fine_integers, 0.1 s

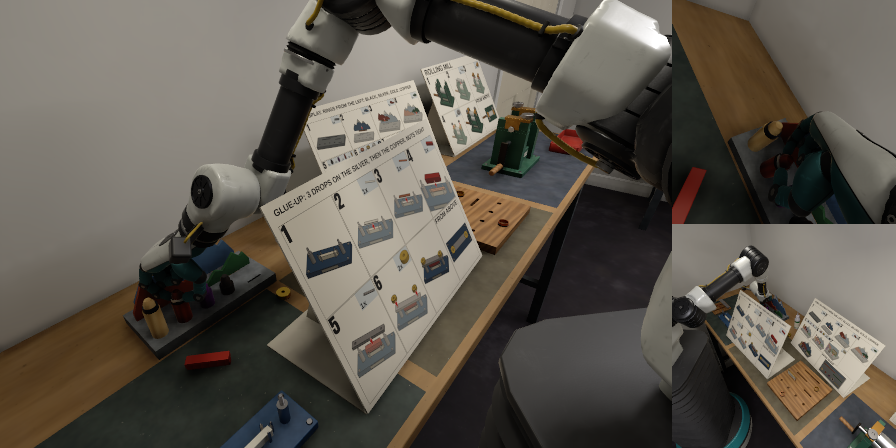R 557 -363 937, 3 -1 -100, 97 -22 4, 10, tips 17 28 107, 18 61 108, 7 44 64, -10 43 57, -22 41 52. Base. Camera 332 110 1345, -7 -85 -52, -99 11 -4
55693,-36334,93720,24367,19391,350,954,1748,2832,10659,1790,6126,10784,651,4446,6397,-994,4262,5727,-2156,4082,5246,0,0,0

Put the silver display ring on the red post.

55701,-36328,93737,24365,19390,354,890,1748,2732,10659,1790,6026,10784,652,4455,6398,-1003,4285,5710,-2117,4084,5243,3,2,-1
